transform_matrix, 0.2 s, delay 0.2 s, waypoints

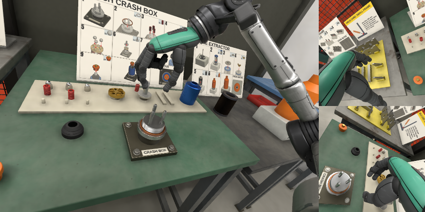R 489 -297 123, -2 0 -100, 59 81 -1, 36, tips 15 20 124, 24 72 126, 6 72 126, -10 40 66, -21 39 60. L 469 83 285, 0 0 -100, -100 0 0, 96, tips 15 12 123, 21 -106 124, 4 -106 125, -13 -107 122, -28 -104 102. Base. Head -42 14. Camera 254 -62 267, 56 -65 -51, -61 -74 27
right matrix: -0.807 0.591 -0.018 0.489 0.591 0.807 0.003 -0.297 0.016 -0.008 -1.000 0.123; gripper: 0.036; thumb: 0.015 0.020 0.124; index: 0.024 0.072 0.126; middle: 0.006 0.072 0.126; ring: -0.010 0.040 0.066; little: -0.021 0.039 0.060
left matrix: 0.000 -1.000 0.000 0.469 -1.000 0.000 0.000 0.083 0.000 0.000 -1.000 0.285; gripper: 0.096; thumb: 0.015 0.012 0.123; index: 0.021 -0.106 0.124; middle: 0.004 -0.106 0.125; ring: -0.013 -0.107 0.122; little: -0.028 -0.104 0.102
base: 0.000 0.000 0.000
head: -0.732 0.243

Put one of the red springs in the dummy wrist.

right matrix: -0.827 0.562 -0.011 0.556 0.562 0.827 -0.004 -0.326 0.007 -0.009 -1.000 0.123; gripper: 0.027; thumb: 0.015 0.027 0.123; index: 0.023 0.066 0.125; middle: 0.006 0.067 0.125; little: -0.022 0.040 0.058
left matrix: 0.000 -1.000 0.000 0.469 -1.000 0.000 0.000 0.084 0.000 0.000 -1.000 0.285
base: 0.000 0.000 0.001
head: -0.728 0.242
